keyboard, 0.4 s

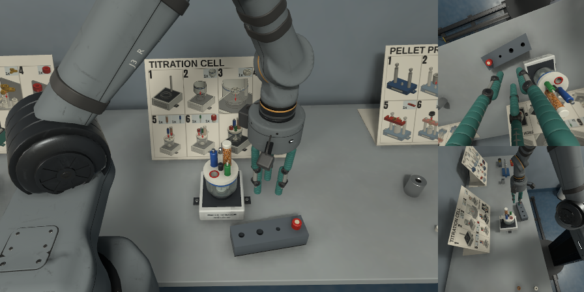R 92 541 449, 0 100 0, -90 0 -43, 37. Base. Camera 702, -2 69 73, 100 3 0

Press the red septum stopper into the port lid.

> d36 f23 s23 q15
